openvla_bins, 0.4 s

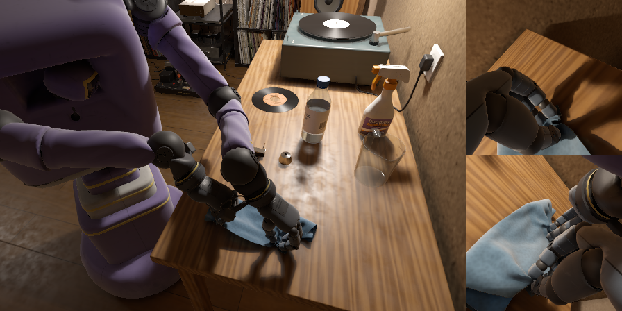R -26 134 611, 1 79 61, 96 16 -23, 0, tips 15 33 106, 26 42 107, 7 42 107. L 101 185 598, 4 73 68, -91 -26 32, 9, tips 17 -27 106, 26 -52 106, 7 -52 106. Camera 566, -4 -72 -69

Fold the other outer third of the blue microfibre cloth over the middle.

128 128 128 128 128 128 1 128 128 128 128 128 128 128 128 128 124 127 129 128 128 128 0 128 123 127 128 132 128 128 132 128
